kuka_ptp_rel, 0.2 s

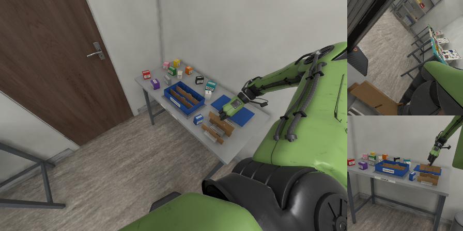R joints -61 114 74 64 19, 379 -454 156, 24 13 -96, -21 97 8, 0, tips 15 39 124, 17 52 126, 7 44 63, -10 43 56. Torso joints 786. Base. Head -25 52. Camera 118 -33 714, 56 -26 -79, -42 -91 0

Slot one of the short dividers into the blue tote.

PTP_REL {A1 -0.12, A2 0.05, A3 -0.13, A4 0.08, A5 -0.01}
SET_base({forward 1.0, left 0.0, turn_left 0.13})
